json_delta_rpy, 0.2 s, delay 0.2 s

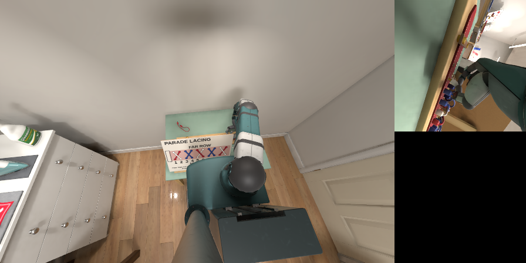R 399 -104 51, -43 79 -43, -88 -48 0, 0, tips 18 35 107, 21 49 108, 6 45 64. Base. Head -6 63. Camera 2 167 965, 45 -4 -89, -10 -100 0

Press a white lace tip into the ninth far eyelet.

{"arm": {"position": {"x": 2.4, "y": -4.7, "z": 0.4}, "rotation": {"roll": -0.1, "pitch": -0.1, "yaw": -0.4}, "thumb": {"thumb_x": 0.2, "thumb_y": 1.1, "thumb_z": -1.2}}}
